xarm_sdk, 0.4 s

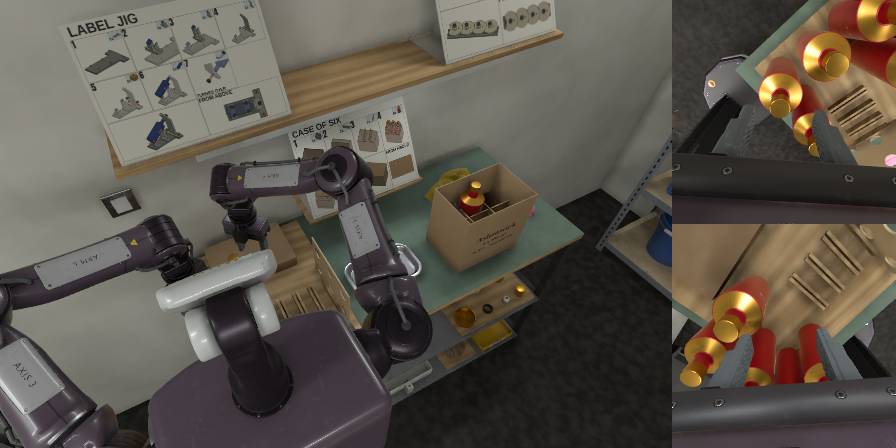R 576 -105 314, 0 0 -100, -71 -70 0, 61. L 451 74 348, 0 0 -100, 70 -71 0, 55. Base. Camera -183 -9 1214, 60 -28 -75, -46 -89 -4
right.set_servo_cartesian([576.4, -105.5, 314.1, 179.8, 0.1, -45.5])
right.set_gripper_position(471)
left.set_servo_cartesian([450.6, 74.0, 347.7, 179.8, 0.2, 44.6])
left.set_gripper_position(429)
base.move(0.0, 0.0, 0.0)

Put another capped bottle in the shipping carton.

right.set_servo_cartesian([602.1, -71.0, 288.1, 180.0, -0.1, -45.7])
left.set_servo_cartesian([437.8, 65.6, 329.4, 179.8, 0.2, 44.7])
left.set_gripper_position(452)
base.move(-0.1, 0.1, 0.0)
